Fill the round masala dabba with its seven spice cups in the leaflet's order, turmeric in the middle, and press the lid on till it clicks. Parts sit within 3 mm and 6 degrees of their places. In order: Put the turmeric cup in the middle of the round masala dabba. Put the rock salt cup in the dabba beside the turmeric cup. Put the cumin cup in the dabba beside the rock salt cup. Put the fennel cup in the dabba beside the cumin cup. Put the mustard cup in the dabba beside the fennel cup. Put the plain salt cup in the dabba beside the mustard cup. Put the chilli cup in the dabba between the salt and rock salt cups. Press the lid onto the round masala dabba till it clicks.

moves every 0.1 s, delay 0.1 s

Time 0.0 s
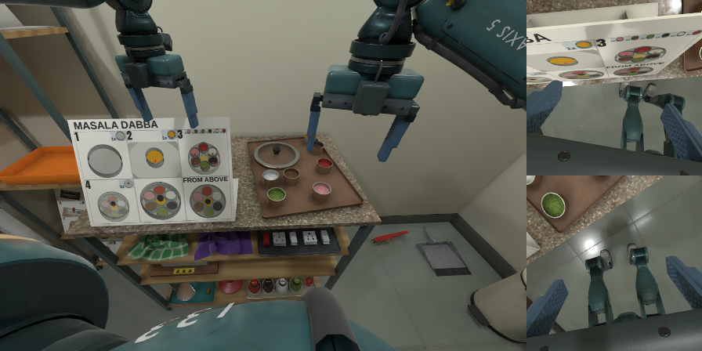C542 R536547318500600500597500474110e594525285 L446547349501600500597499474110e400492290 E515541

hold
R500498500 L500498500
R500493500e500493500 L500493500e500493500
R500485500e500485500 L500485500e500485500
R500479500e500479500 L500479500e500479500
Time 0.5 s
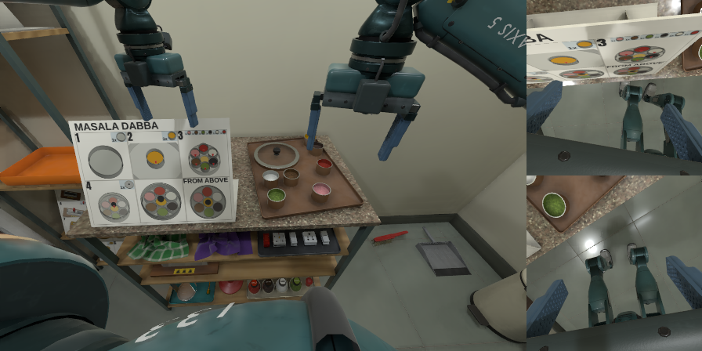C542 R536546318500600500597500474110e594524285 L446547349501600500597499474110e400492290 E515541

R500474500e499476500 L500474500e501477499
R500474500e499476500 L500475500e501478499
R500478500e499479500 L500478500e500480500
R500481500e500480500 L500480500e500480500
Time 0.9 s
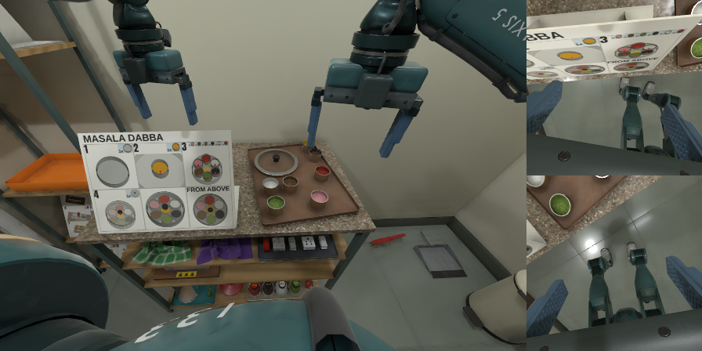C542 R536545318500600500597500474110e593523285 L446545349501600500597499474110e401491290 E515541

R500481500e500480500 L500480500e500480500
R500480500e500480500 L500480500e500480500
R500481500e500481500 L500481500e500480500
R500481500e500481500 L500481500e500480500
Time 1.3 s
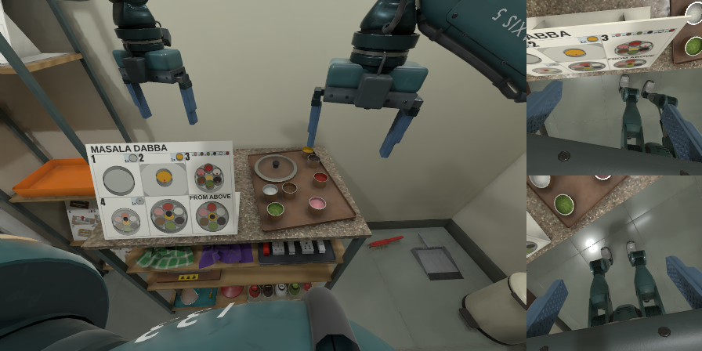C542 R536545318500600500597500474110e593523285 L446545349501600500597499474110e401491290 E515541

R500481500e500480500 L500480500e500480500
R500481500e500480500 L500481500e500480500
R500483500e501482500 L500484500e499481501
R500489500e502487500 L500489500e498484501
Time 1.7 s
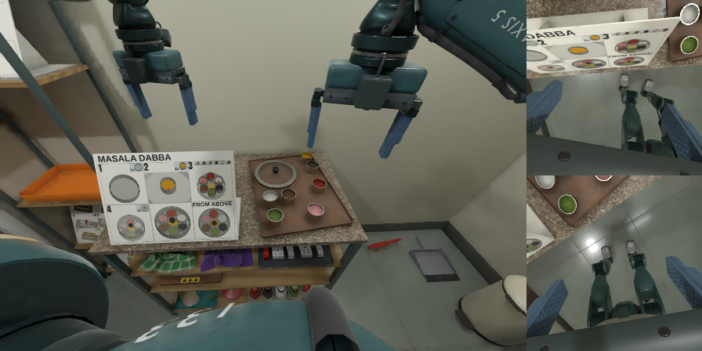C542 R536546318500600500597500474110e594524285 L446546349501600500597499474110e401492290 E515541

hold
hold
hold
hold
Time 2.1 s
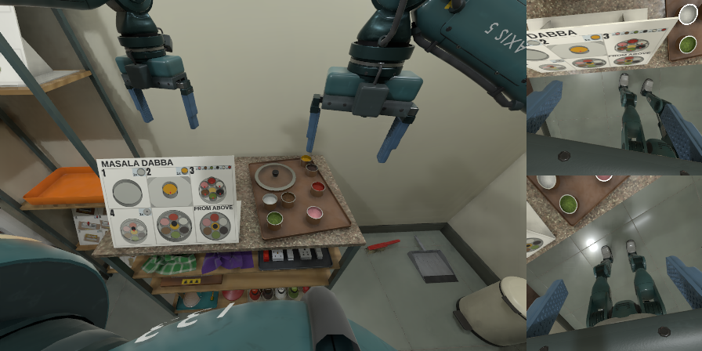C542 R536547318500600500597500474110e594525285 L446547349501600500597499474110e400492290 E515541

hold
B500500501
B501500505
B502499512
B503498521
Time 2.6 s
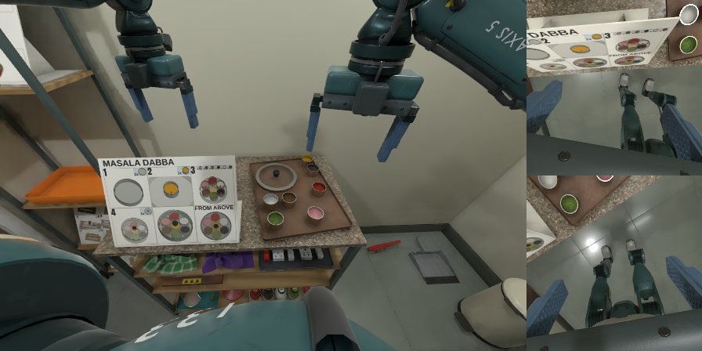C542 R536547318500600500597500474110e594525285 L446547349501600500597499474110e400492290 E515541

B504498530
B506498537
B507497544
B508497551
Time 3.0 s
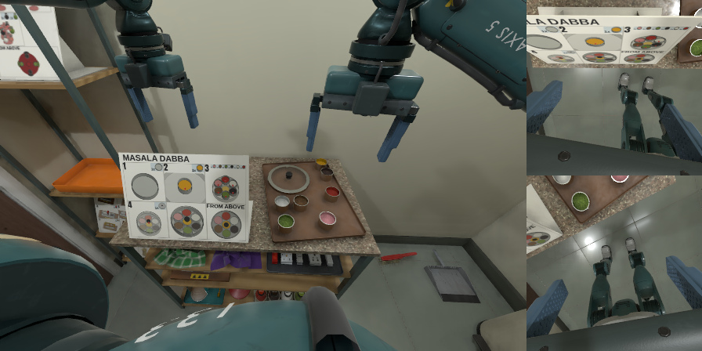C542 R536547318500600500597500474110e594525285 L446547349501600500597499474110e400492290 E515541

B509496557
B510496563
B511496569
B512496573
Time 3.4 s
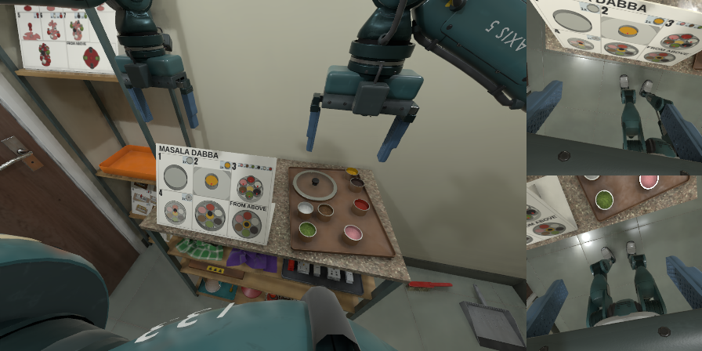C542 R536547318500600500597500474110e594525285 L446547349501600500597499474110e400492290 E515541

B512495576
B512495580
B513495582
B513495583
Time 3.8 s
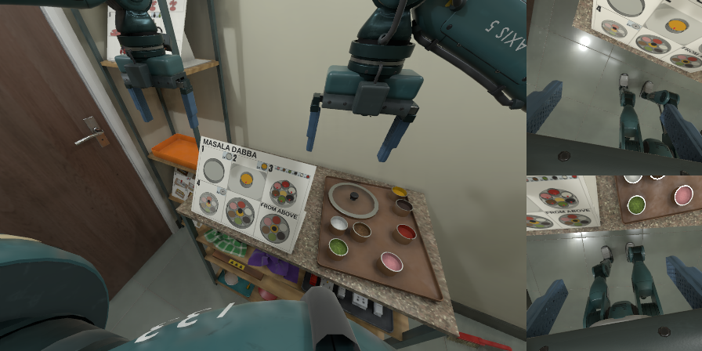C542 R536547318500600500597500474110e594525285 L446547349501600500597499474110e400492290 E515541

B513495584
B513496584
B513496583
B513495581
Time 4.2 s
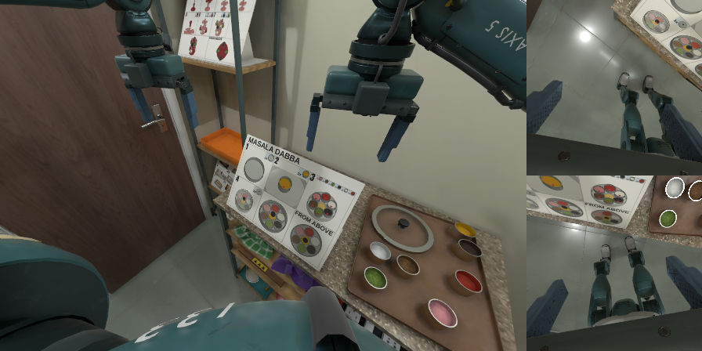C542 R536547318500600500597500474110e594525285 L446547349501600500597499474110e400492290 E515541

B512495578
B512495576
B511496571
B511496567
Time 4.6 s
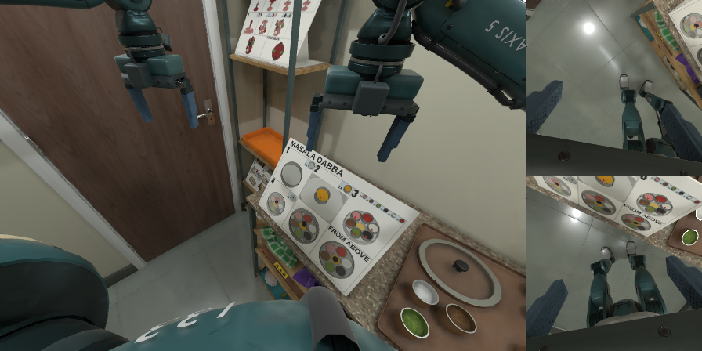C542 R536547318500600500597500474110e594525285 L446547349501600500597499474110e400492290 E515541

B510496561
B509496555
B507497548
B506498541
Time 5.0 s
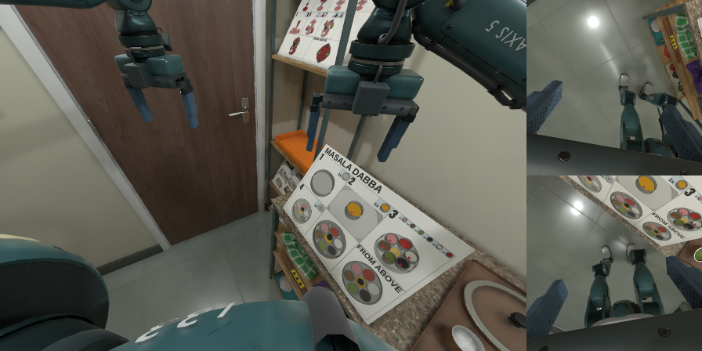C542 R536547318500600500597500474110e594525285 L446547349501600500597499474110e400492290 E515541

B505498534
B504498527
B503499519
B502499510
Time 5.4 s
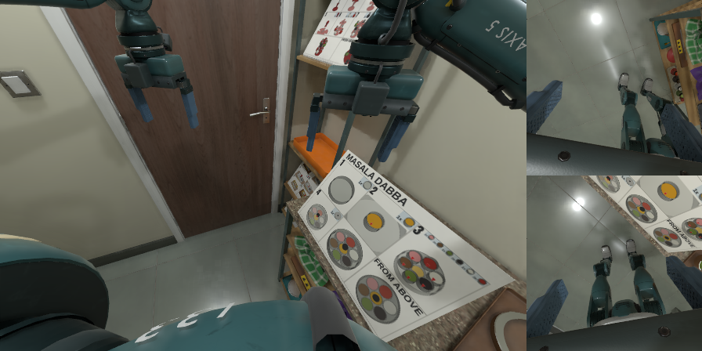C542 R536547318500600500597500474110e594525285 L446547349501600500597499474110e400492290 E515541

hold
hold
hold
hold
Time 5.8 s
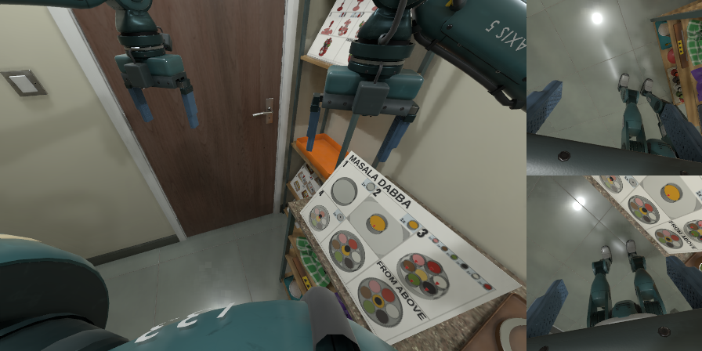C542 R536547318500600500597500474110e594525285 L446547349501600500597499474110e400492290 E515541

hold
E495500
E477501
E449501
E416502
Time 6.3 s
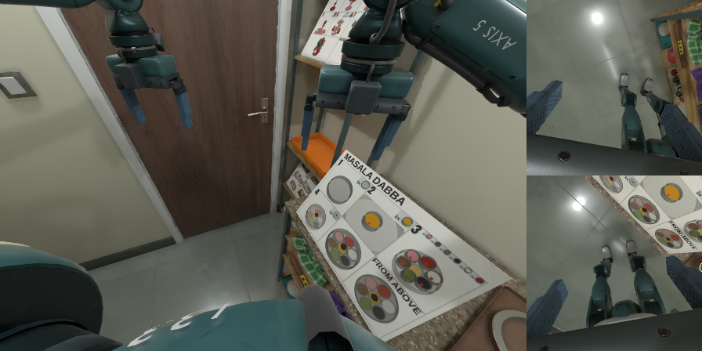C542 R529547321500600500598500482110e589525293 L437547344501600500598499482110e396492282 E511541

E386502
E362503
E347503
E342503
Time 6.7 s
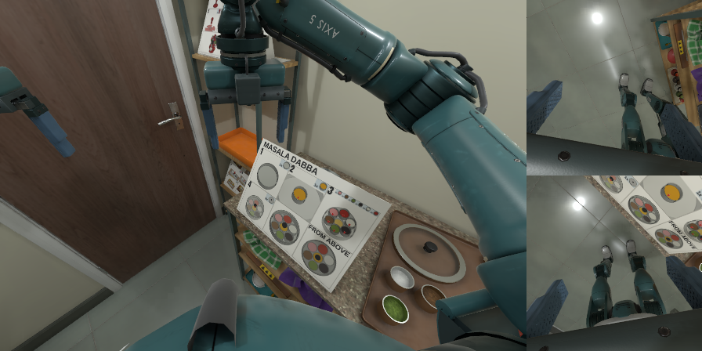C542 R478547323500600500594500535110e544525330 L386547296501600501594499535110e383492221 E480542

E346503
E361503
E384503
E415502
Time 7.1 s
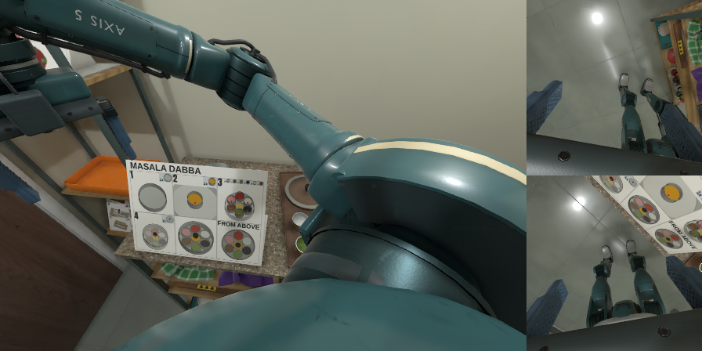C543 R427547293500600500556500583110e477524337 L369547218500600501556499583110e409492155 E444543

E449501
hold
hold
hold
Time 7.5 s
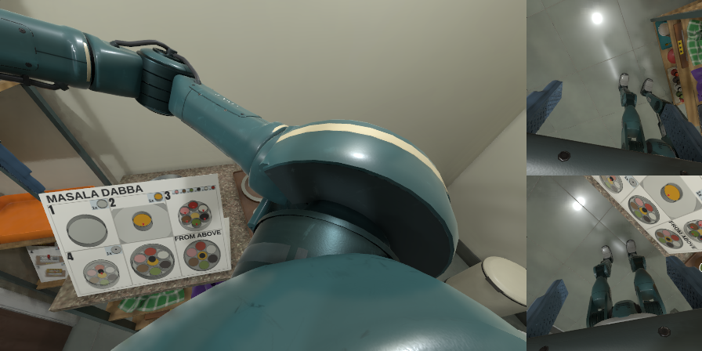C543 R417546280500600500541500591110e459524331 L373547195500600501541499591110e424491141 E434543

hold
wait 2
R502500502500501500460
R505500505500502500460e508495508
R512500514499504500460e518488517
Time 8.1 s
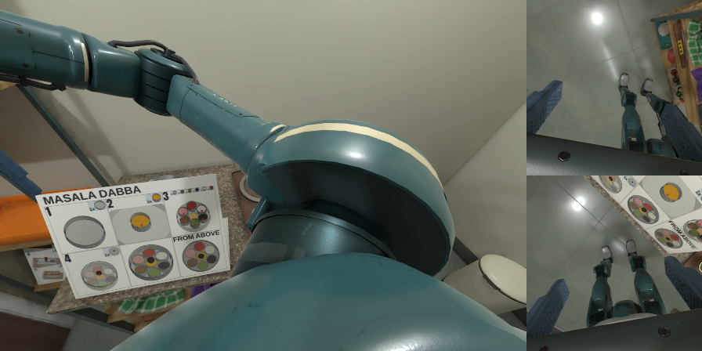C543 R418547280500600500542500591098e460523333 L373547195500600501540499591110e424491141 E434543

R520500523499507500460e526490524
R528502532500510500460e531499529
R532503537500512500460
R534504539499513499460
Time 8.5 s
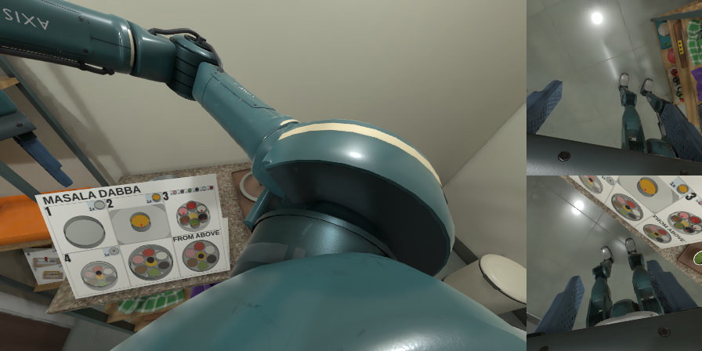C543 R429547293499600500554500584062e473522345 L373547195500600501540499591110e424492141 E434543

R535506539499513499462
R535507540500513500500
R535508540500513499500
R534510539500512499500
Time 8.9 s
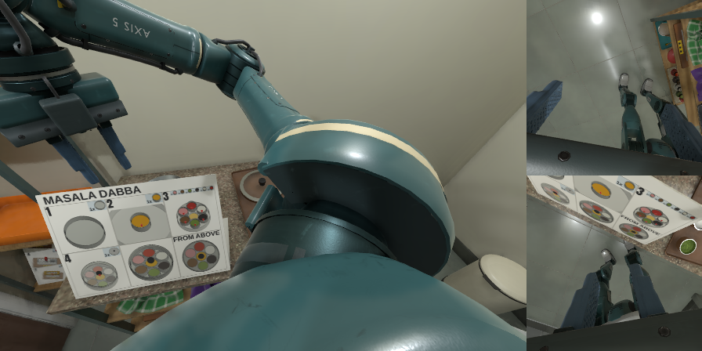C543 R444550310499600499569501572026e492528356 L373547195500600501540499591110e424492141 E434543

R534511539500512499500
R534511539500513500500e555509510
R534512539500513500500e557509506
R534513539500513500500e557509501
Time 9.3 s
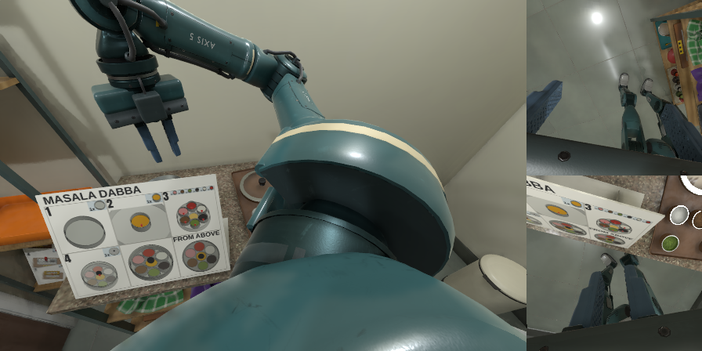C543 R458555326499600499581501558024e516532361 L373547195500600501540499591110e424492141 E434543

R534514539500513499500
R534515539500513499500
R533516539501513500500
R533517539501513500500
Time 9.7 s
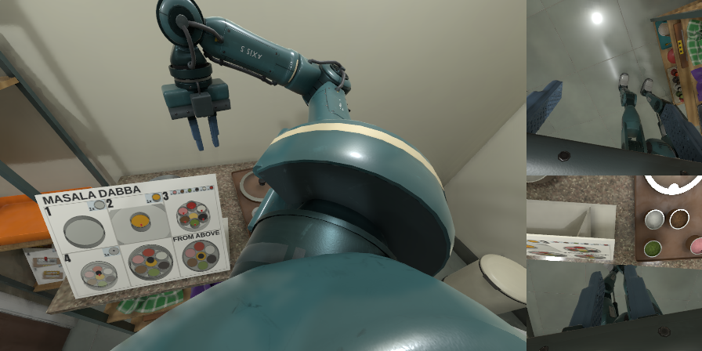C543 R473562343500600499591500541024e540536358 L373546195500600501540499591110e424491141 E434543

R533518538500512500500
R533519538500512500500
R533520538501513500500
R533520537501513500500
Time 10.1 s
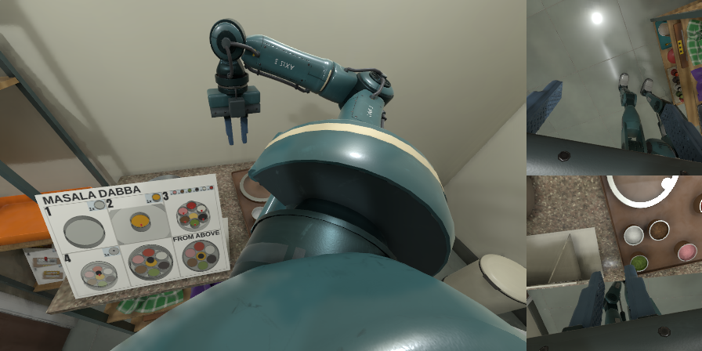C543 R487570359500600500597500524024e558538350 L373546195500600501540499591110e424491141 E434543

R533521537500513500500
R532522537500513500500e521501485
R532523537501513499500e517501487
R531524536501513499500e514501489
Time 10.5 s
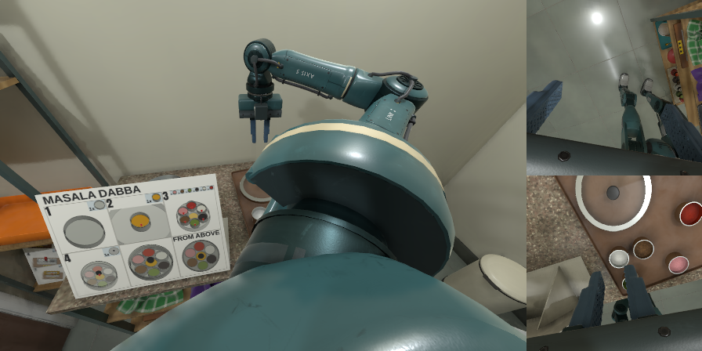C543 R501579374500600499600500505024e568538343 L373546195500600501540499591110e424491141 E434543

R531525535501513500500e511501491
R531527535501513500500
R531527534501513500500
R531528534500513500500
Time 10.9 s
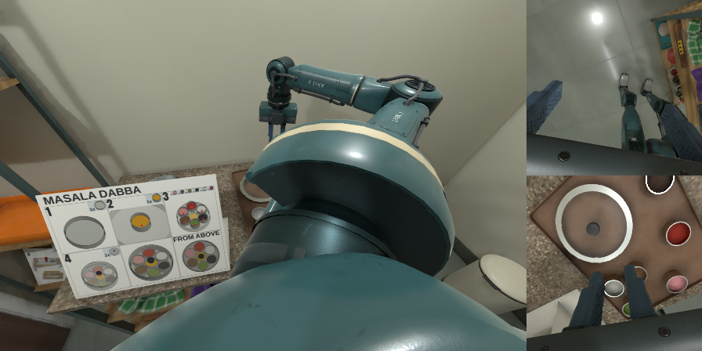C543 R515590389500600500599500485024e571538341 L373547195500600501540499591110e424492141 E434543

R529529534500513500500
R528531533501513499500
R528532532501513499500e493505507
R526533531501513500500
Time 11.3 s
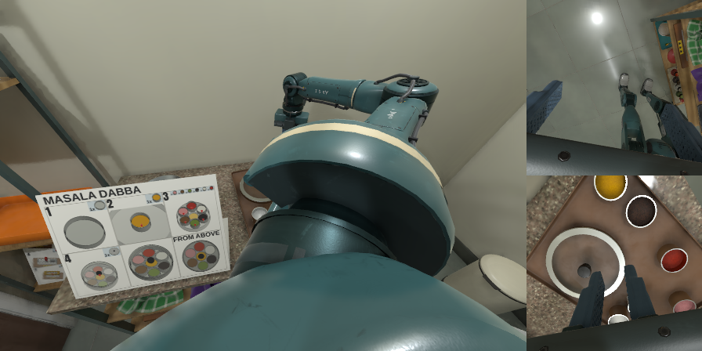C543 R527604403500600499594499466024e569538343 L373547195500600501540499591110e424492141 E434543

R525534530501513500500
R524536528501513500500
R522537526501512500500
R517533522501510500500
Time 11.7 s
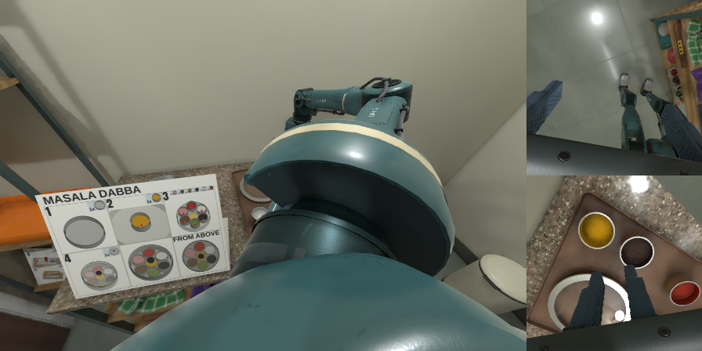C543 R538619415500600499586500449024e561540349 L373547195500600501540499591110e424491141 E434543

R513527518501508500500
R508517512501506500500
R503508507
R500503502
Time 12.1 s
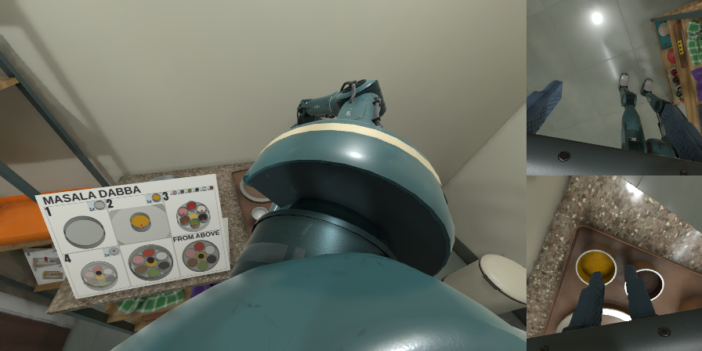C543 R542628420500600500581500442024e553541353 L373547195500600501540499591110e424491141 E434543

hold
R500500500
hold
R499501500
R498507498
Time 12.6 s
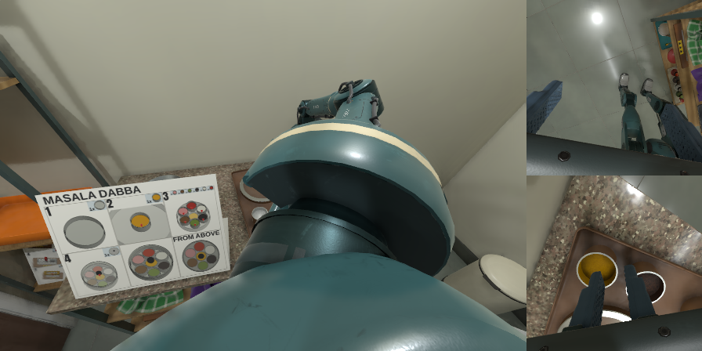C543 R542628420500600500581500442024e552541353 L373547195500600501540499591110e424491141 E434543

R497514496
R497520496
R497522495500500499500
R497518497
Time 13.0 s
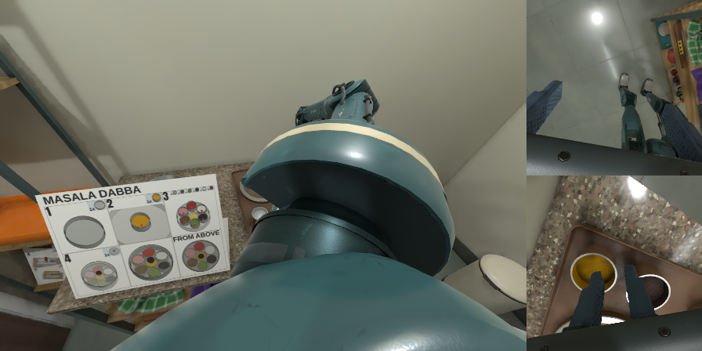C543 R541636418500600500581500442024e549542355 L373547195500600501540499591110e424491141 E434543

R499512499
R500509500
R500507500
R500506500
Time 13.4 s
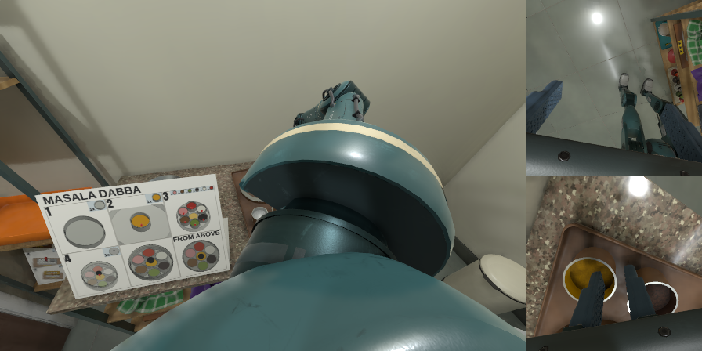C543 R541640418500600499581499442024e545544356 L373547195500600501540499591110e424491141 E434543

R500504500
hold
hold
R500500500500500500476
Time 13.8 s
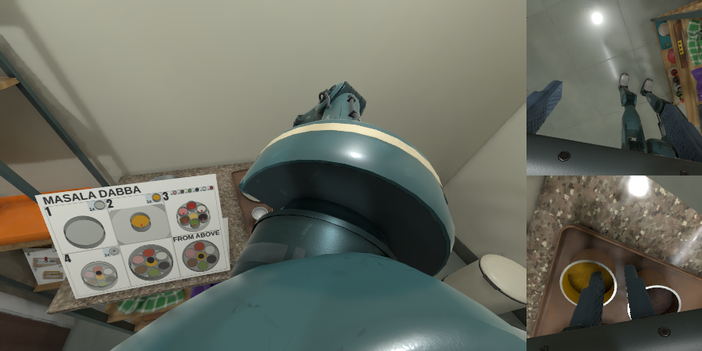C543 R541641418500600500581499442024e544544357 L373547195500600501540499591110e424491141 E434543

hold
hold
hold
hold
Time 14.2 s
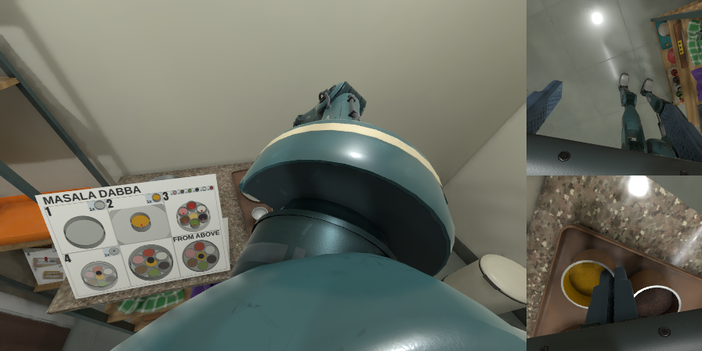C543 R541641418500600499581499442003e544544357 L373547195500600501540499591110e424491141 E434543

hold
R500499500
R500497500
R499493500
R494484497
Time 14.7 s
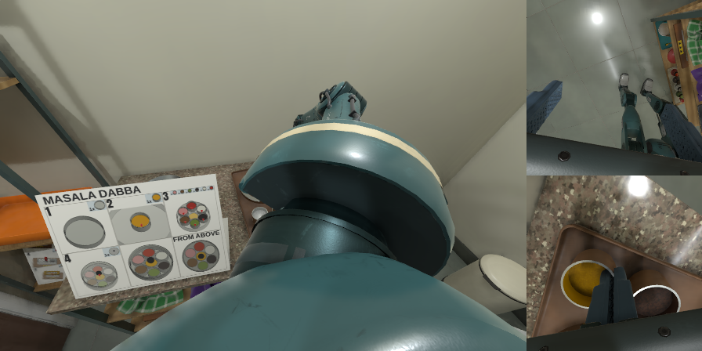C543 R541640418500600499581499442002e546543356 L373547195500600501540499591110e424491141 E434543

R487476493500501501500
R476470489e523489490 Le500500500
R465469486
R459475483499500500500
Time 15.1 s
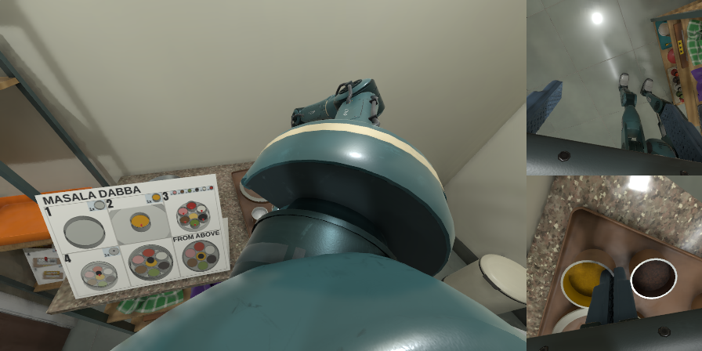C543 R533629415500600500581500441002e555539352 L373547195500600501540499591110e424491141 E434543

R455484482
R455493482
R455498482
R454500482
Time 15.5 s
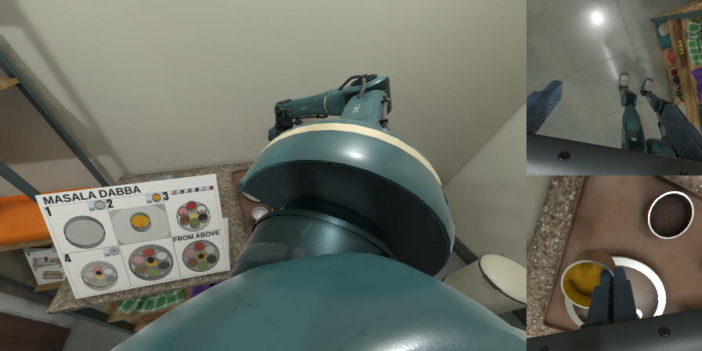C543 R514623408500600500581500441002e554539353 L373547195500600501540499591110e424491141 E434543

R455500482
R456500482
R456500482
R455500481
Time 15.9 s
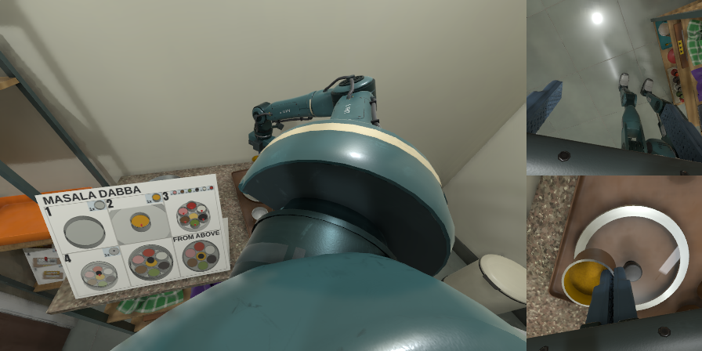C543 R495623400500600500581500441000e547541356 L373547195500600501540499591110e424491141 E434543

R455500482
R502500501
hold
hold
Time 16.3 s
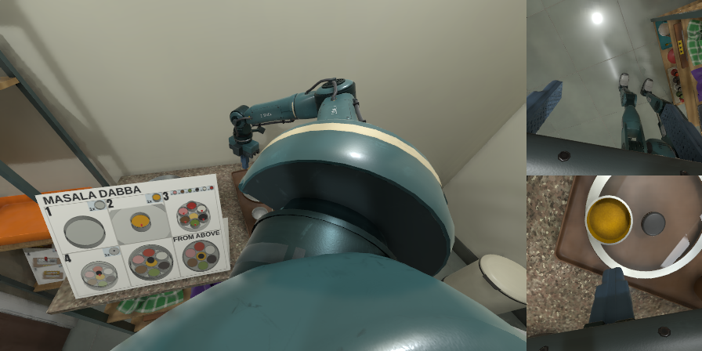C543 R489623397501600501581500441000e546541357 L373547195500600501540499591110e424491141 E434543

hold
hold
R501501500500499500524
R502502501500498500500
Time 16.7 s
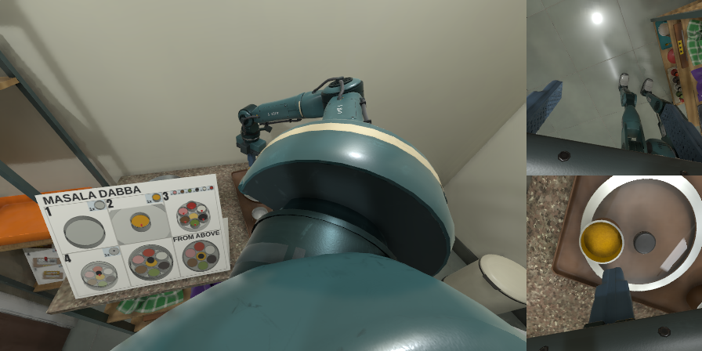C543 R489623397500600500581500441000e545541357 L373547195500600501540499591110e424491141 E434543

R504504503500496500500
R505506504500492500500
R508507506500488499500
R510508507500485499500
